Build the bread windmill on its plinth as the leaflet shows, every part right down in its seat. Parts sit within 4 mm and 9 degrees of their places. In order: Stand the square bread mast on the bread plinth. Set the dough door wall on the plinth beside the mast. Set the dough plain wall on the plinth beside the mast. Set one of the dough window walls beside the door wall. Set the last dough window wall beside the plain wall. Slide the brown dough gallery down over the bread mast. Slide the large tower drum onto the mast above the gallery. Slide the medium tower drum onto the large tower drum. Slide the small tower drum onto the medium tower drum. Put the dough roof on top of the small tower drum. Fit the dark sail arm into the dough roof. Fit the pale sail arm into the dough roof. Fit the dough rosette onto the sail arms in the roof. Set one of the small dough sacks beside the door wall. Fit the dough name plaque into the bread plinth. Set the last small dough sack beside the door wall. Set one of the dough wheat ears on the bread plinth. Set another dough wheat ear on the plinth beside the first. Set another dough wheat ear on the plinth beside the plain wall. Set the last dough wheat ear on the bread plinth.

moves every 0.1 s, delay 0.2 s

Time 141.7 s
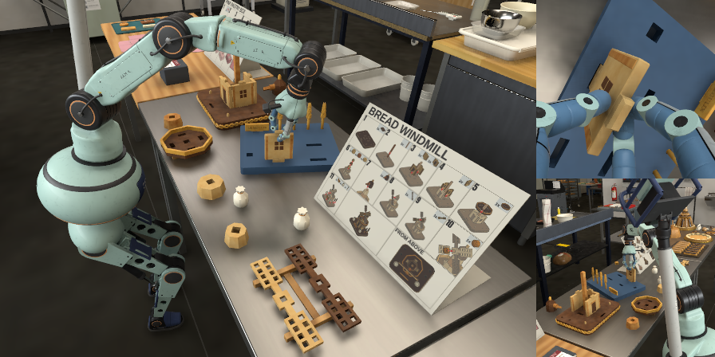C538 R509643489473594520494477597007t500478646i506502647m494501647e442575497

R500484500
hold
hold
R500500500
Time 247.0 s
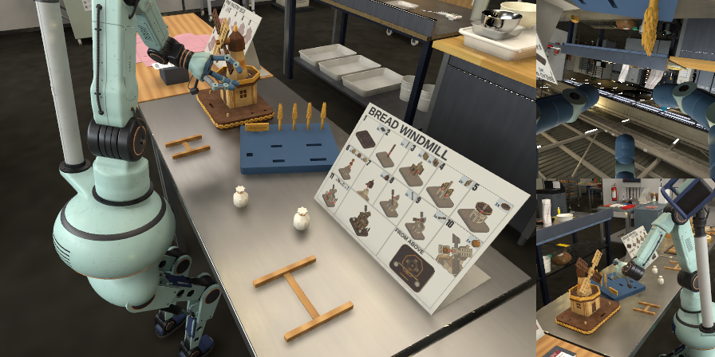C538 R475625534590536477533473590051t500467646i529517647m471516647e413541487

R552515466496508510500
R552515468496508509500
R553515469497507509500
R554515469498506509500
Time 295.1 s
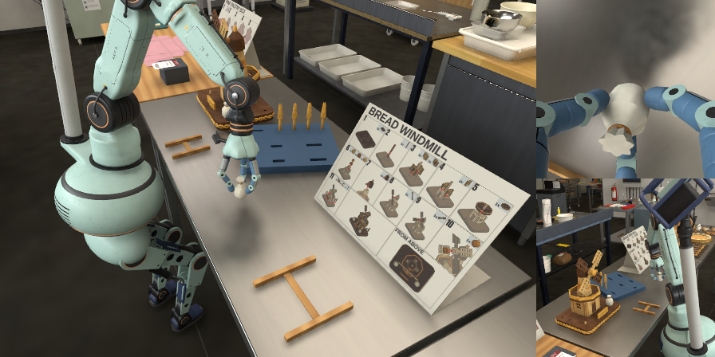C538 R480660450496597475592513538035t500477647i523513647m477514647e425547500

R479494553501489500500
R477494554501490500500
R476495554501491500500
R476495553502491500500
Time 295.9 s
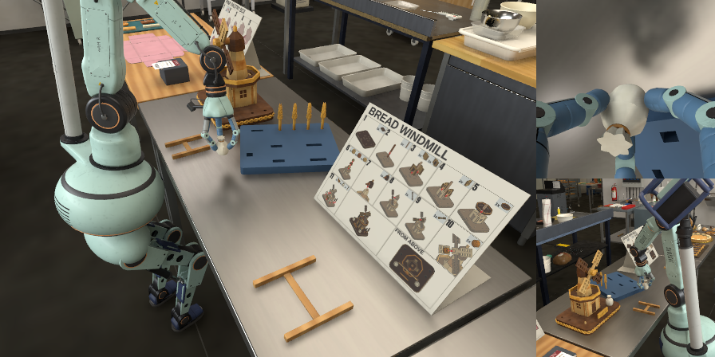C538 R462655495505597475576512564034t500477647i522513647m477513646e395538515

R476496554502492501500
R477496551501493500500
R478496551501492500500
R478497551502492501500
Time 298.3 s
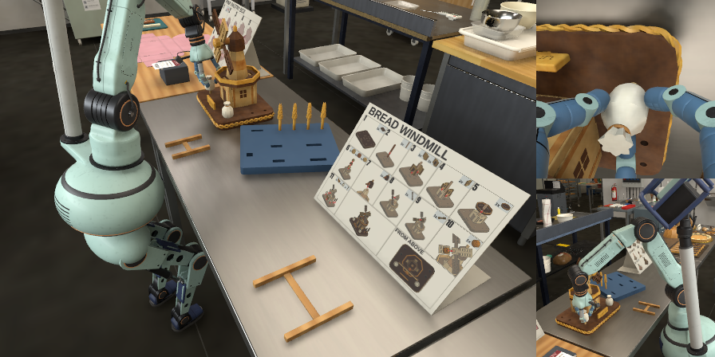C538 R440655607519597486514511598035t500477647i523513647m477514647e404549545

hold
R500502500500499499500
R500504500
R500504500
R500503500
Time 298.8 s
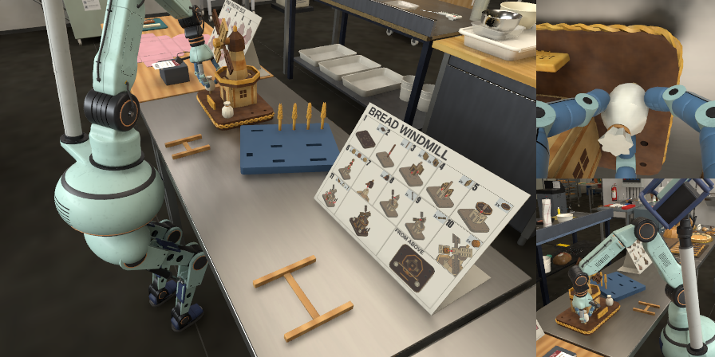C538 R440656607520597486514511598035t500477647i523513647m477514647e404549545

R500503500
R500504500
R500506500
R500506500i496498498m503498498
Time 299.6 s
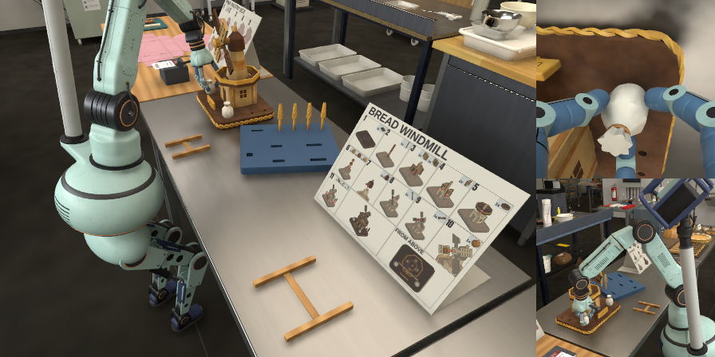C538 R440659607520597486514511598034t500477647i522513647m477513646e405550547

hold
R500499500t500501500i498499500m501499500
R500498500t500499500i499500500m500500501
R500497500t500498500i502501500m498501500
R500495500t500496500i504502500m496502500
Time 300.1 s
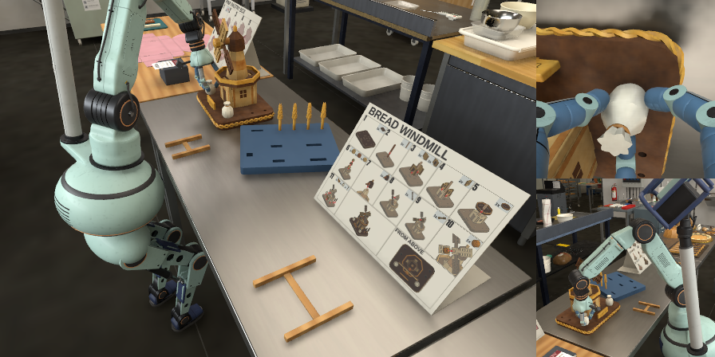C538 R440659607520597486514511598035t500476647i523513647m477513646e405550547

R500486500t500488500i510505500m491505500
R498477500t500484500i512507500m488507500
R490469498m492505500
R481461496m495503500
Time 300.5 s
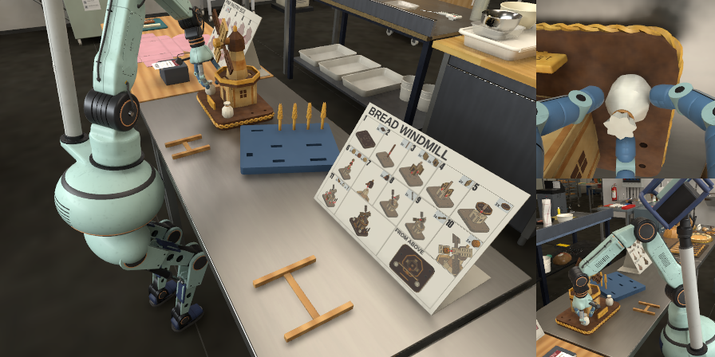C538 R440655607520597487514511598049t500468647i529516647m471517647e404549546

R474455493
R471450492
R472449490
R473448489
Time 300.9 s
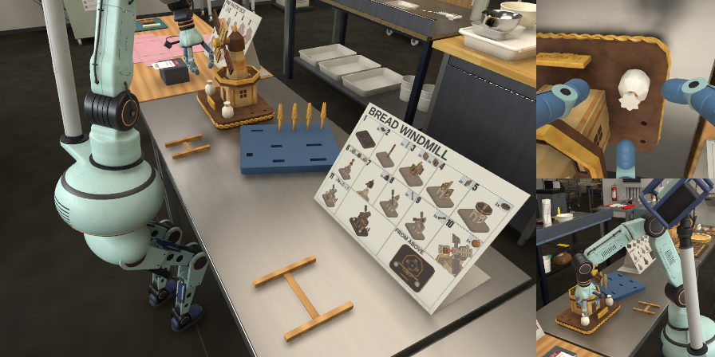C538 R431637605521597487513510599066t500459647i536521647m465521647e400544537

R476446486499501500500
R480446484
R484446482500501500500
R489446479
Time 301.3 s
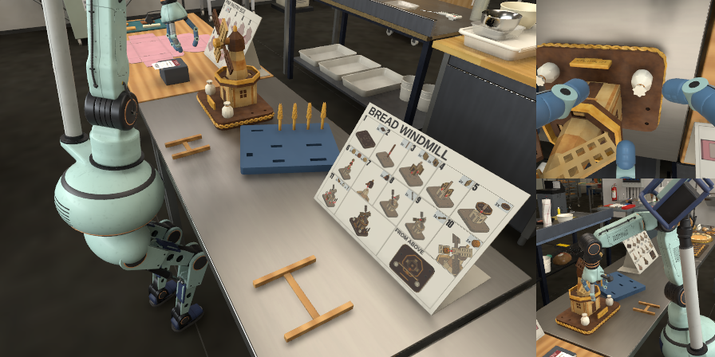C538 R420614600521597487514510599067t500458647i536521647m465521647e395540524

R497448474499502500500
R505450470499502500500
R516455466500502500500
R525462464500503499500
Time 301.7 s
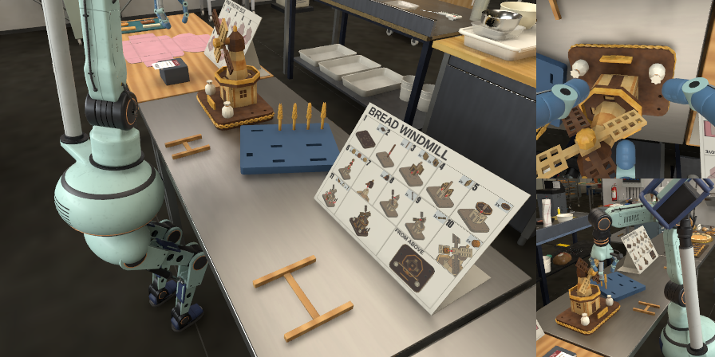C538 R417590590521597487515510598067t500458647i536521647m465521647e394538513

R535471463499503499500
R541479465499503499500
R545487467500503499500
R549493468500503498500
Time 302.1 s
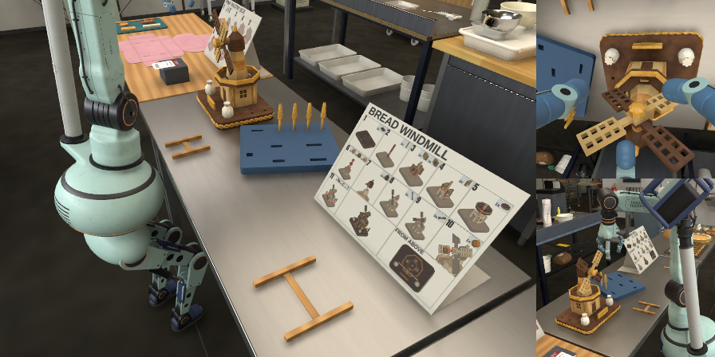C538 R429575574521597487518509598067t500458647i536521647m465521647e391537503

R549500470500503498500
R550505473500503498500
R553509474500503497500
R555512475500504497500
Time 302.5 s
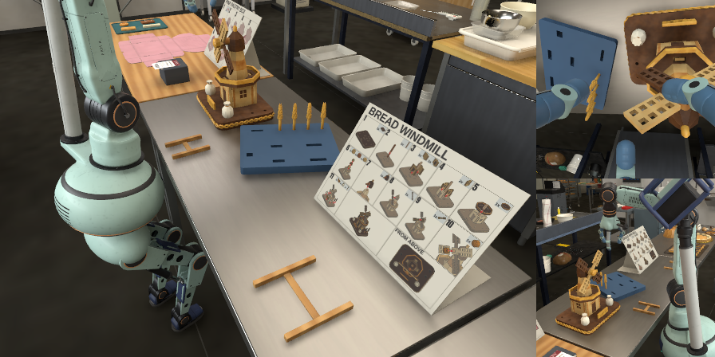C538 R450573560521597488523507597067t500458647i536521647m465521647e385537502

R556516476500504498500
R556519478500503498500
R556522480500503497500
R554524481500504497500
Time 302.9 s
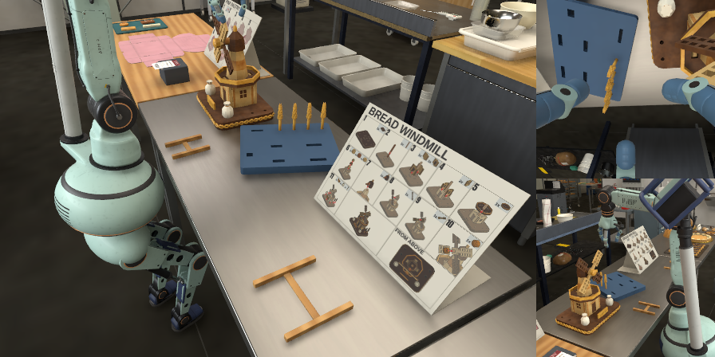C538 R473578550522597488528506596067t500458647i536521647m465521647e387537510

R554527483500504498500
R554529485501503498500
R553532487501503498500
R552533488500503497500
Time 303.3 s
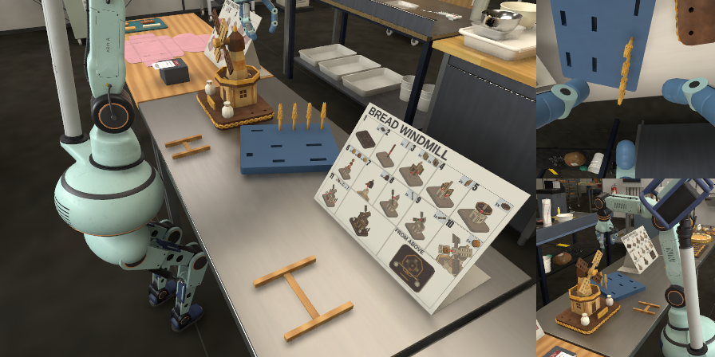C538 R496589542524596487533504594067t500458647i536521647m465521647e399539517

R551536491500503497500
R549537493501503498500
R548540495501503498500
R547542497501503498500
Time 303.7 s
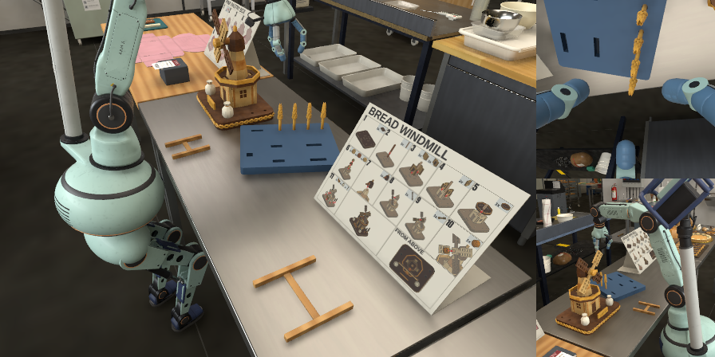C538 R518603537525596487538502593067t500458647i536521647m465521647e416545521

R543542500501503498500
R539541503501503498500
R533538504
R527534505500502498500
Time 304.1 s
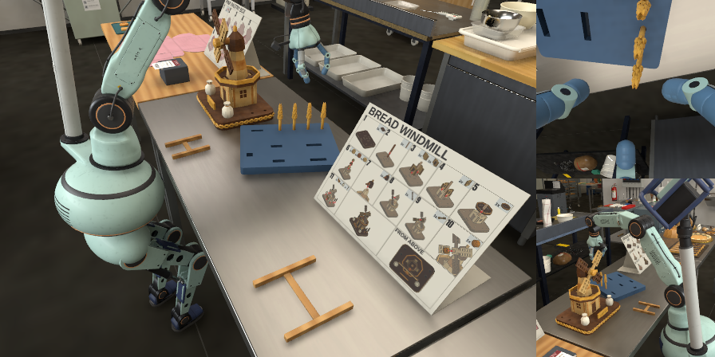C538 R537620537526596488542501591067t500458647i536521647m465521647e434555524

R520528505
R515522505
R508512503
hold
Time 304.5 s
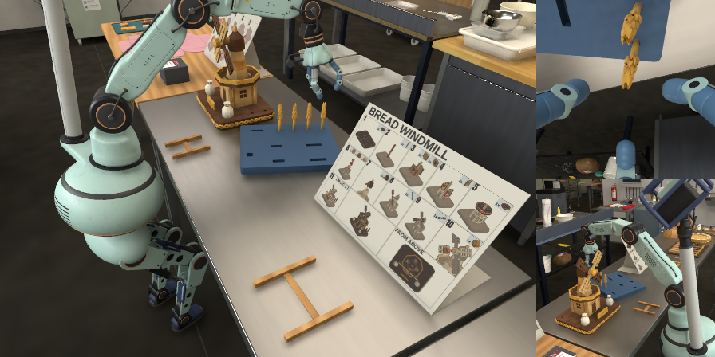C538 R547633539527596487544500590067t500458647i536521647m465521647e446565526

hold
hold
Ri492495500m509495500
Ri494497502m506497502
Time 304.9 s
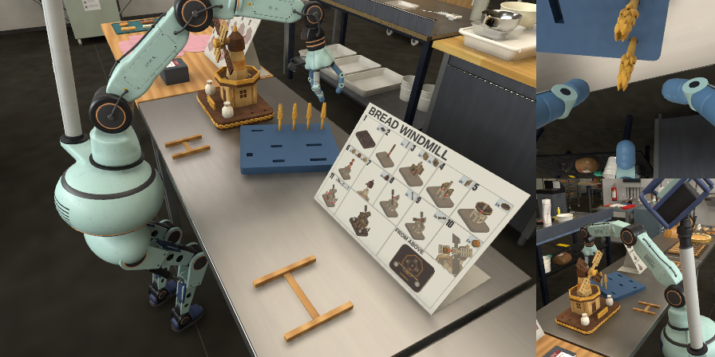C538 R549635539527595487544500590067t500458647i536521647m465521647e448567527

Ri494497502m506497502
Ri494497502m506496502
Ri493495501m507496501
Ri492495500m508495500
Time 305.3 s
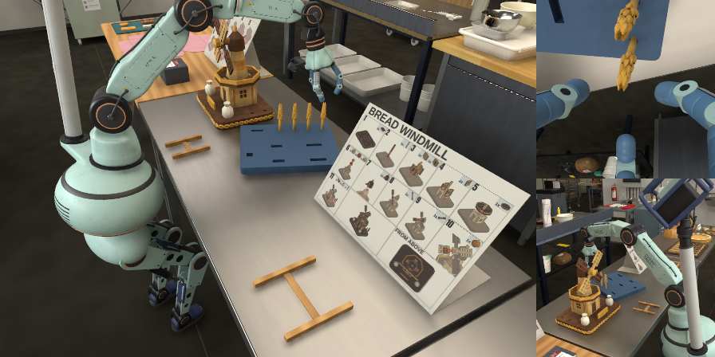C538 R549635539527595487544500590058t500458647i530518649m471517648e448567527

Ri491494499m509495499
Ri490494498m509494498
Ri490494498m509494498
Rm507496498
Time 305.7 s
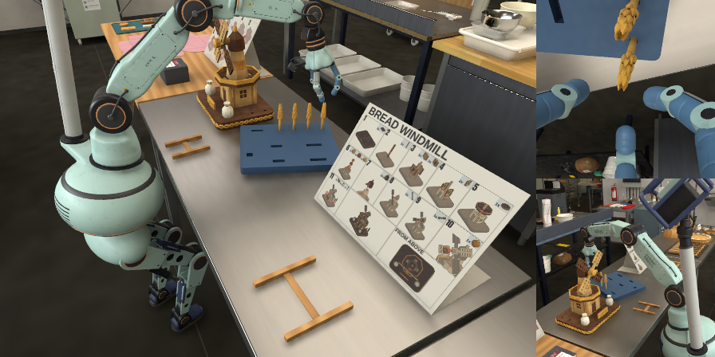C538 R549635539527595487544500590043t500458647i521512649m480512648e448567527

hold
hold
R501510501500501500500t500506500i495497500m504498500
R502521502
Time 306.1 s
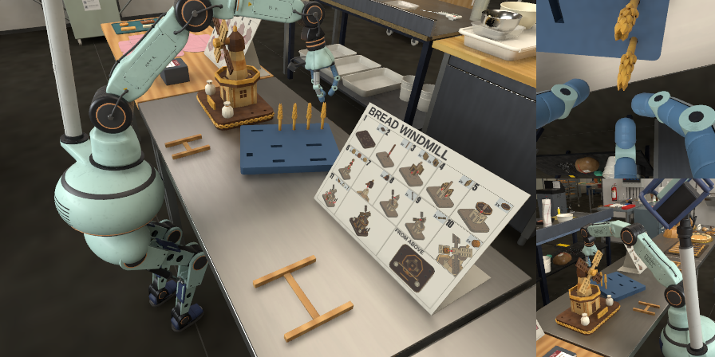C538 R549635539527595487544500590031t500459647i513507647m488507646e448567527

R502523502i494497499m504498500
R501520501t500506500i494497499m504497500
R499516500t500506500m504497500
R499513499501500500500t500506500m505497500
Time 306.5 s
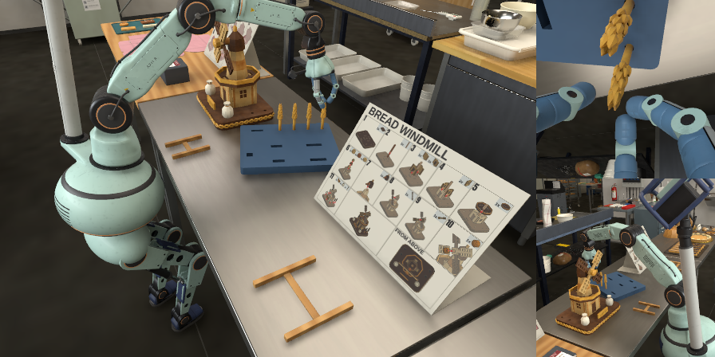C538 R549643540527595487545500589020t500464647i507504647m491505647e449568528

R499510498t500506500
R499507497t500506500
R499504498t500506500
hold
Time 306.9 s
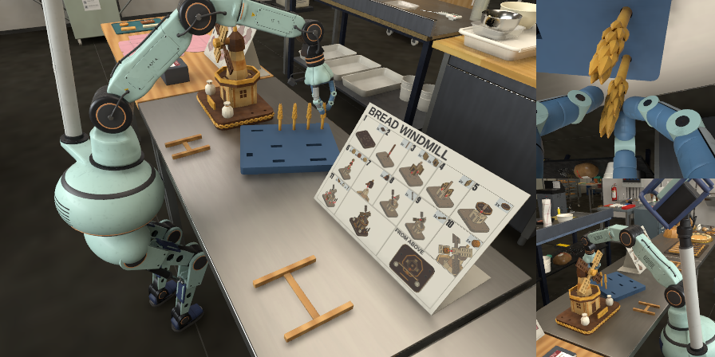C538 R549649540527596488545499589012t500472647i507503647m493503648e450569528

Rt500503498i495498497m506497496
hold
Rt500502499m506497497
hold
hold
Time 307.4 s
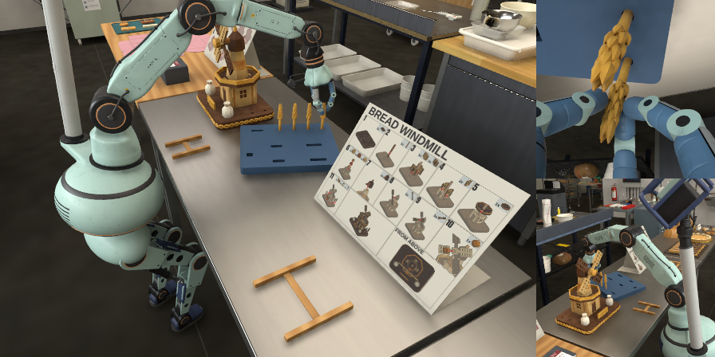C538 R549649539527596488545499589009t500475647i506502647m494502648e450569528

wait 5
R500498500
R500495500
R500491500
R500487500
R500480500
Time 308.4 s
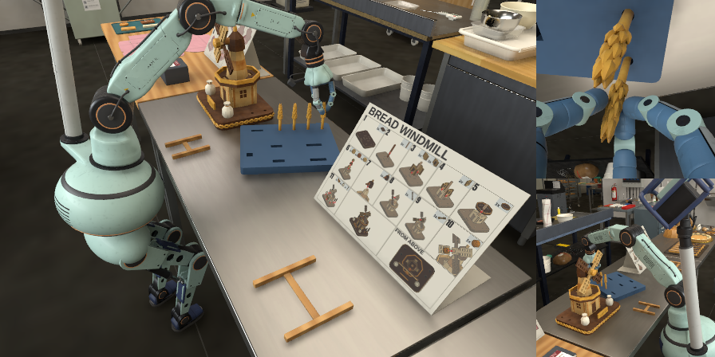C538 R549648539527596488545499589009t500475647i507502647m494502648e450569527

R500475500
R500483500
hold
hold
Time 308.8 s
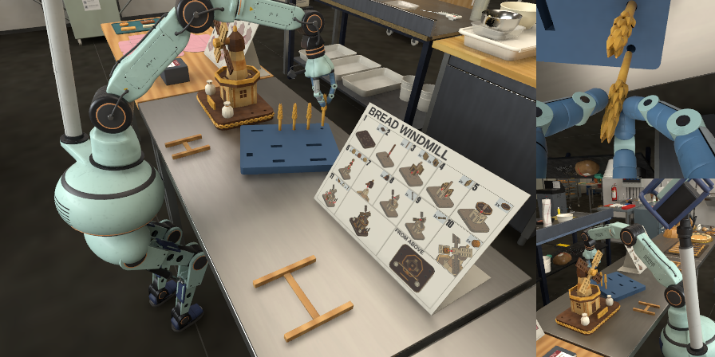C538 R549640539527595488545499589009t500475647i507502647m494502648e448567527

hold
R487494506500514500500
R473489513501529500500
R469487518501535500500
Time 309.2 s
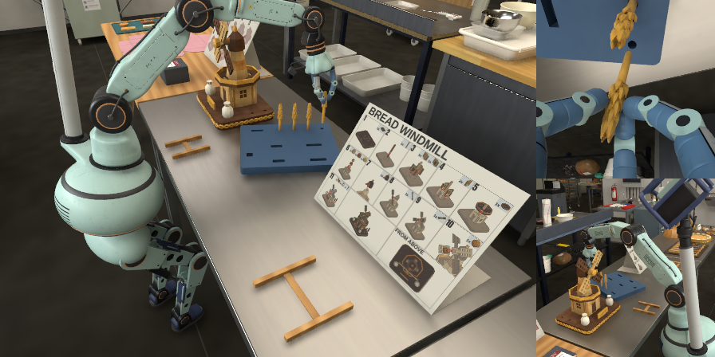C538 R549639539527596488545499589009t500475647i507502647m494502648e448567527

R470489521500538501500
R473489523500540501500
R475490524500540501500
R476491525501539501500
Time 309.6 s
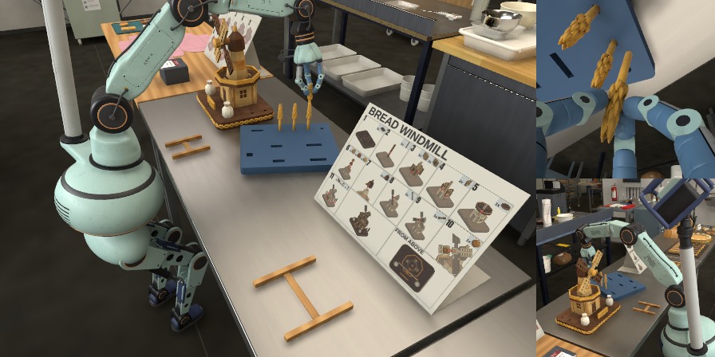C538 R536634546518596478582498557009t500475647i507502647m494502648e444565532

R477491526501539501500
R478492527500539501500
R478492529500540501500
R478493530501539501500
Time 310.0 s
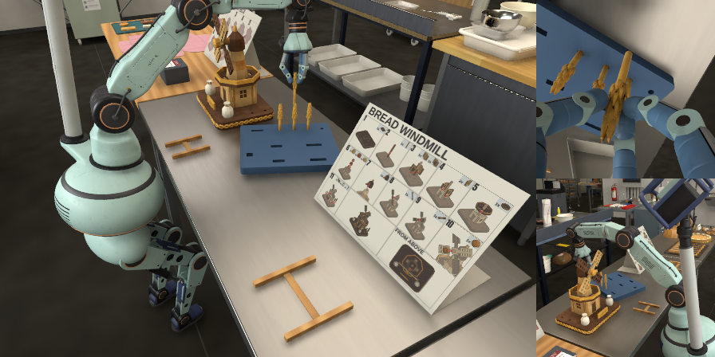C538 R525630557502596473600499501009t500475647i507502647m494502648e445569538

R477493531501539501500
R476493533501539501500
R476494535501539501500
R475495537500539501500
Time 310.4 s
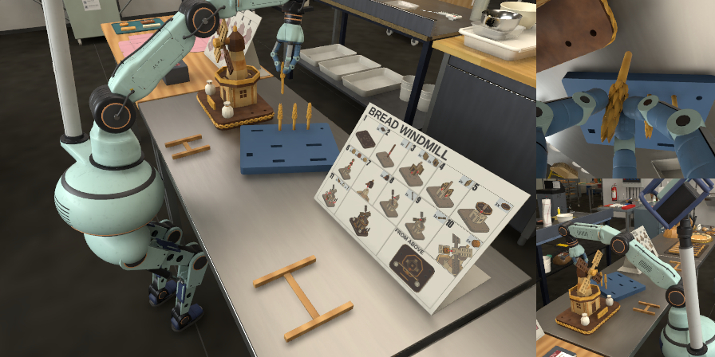C538 R515626571485596478583500444009t500475647i507502647m494502648e449576543

R473496541500539501500
R470498545501538501500
R467500548501537500500
R466504549501533500500
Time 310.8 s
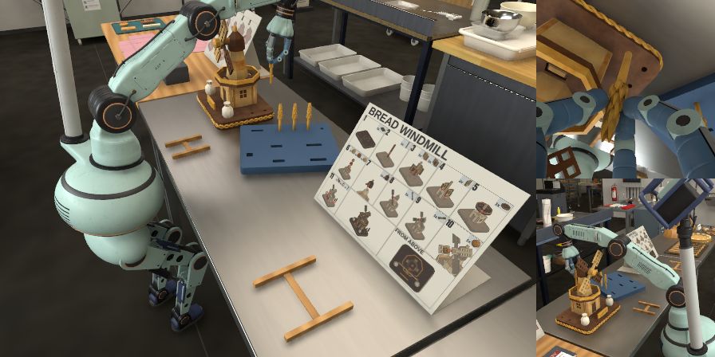C538 R504624588474596490538501407009t500475647i507502647m494502648e448579548

R465508547501528500500
R465515543501521501500
R466521536501514500500
R471524526501508500500
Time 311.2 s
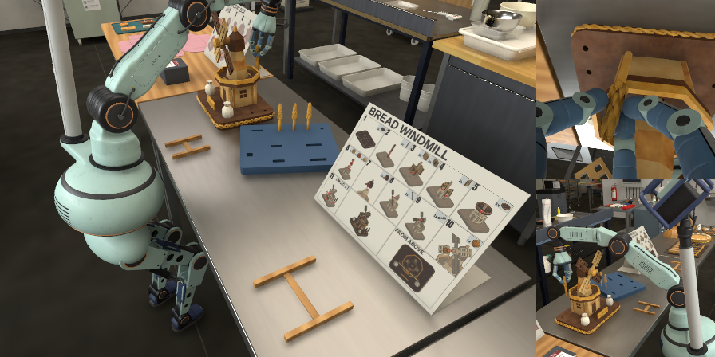C538 R488625609472596504488501401009t500475647i507502647m494502648e439572552

R476525516501504500500
R483524508
R491519502
R496511500
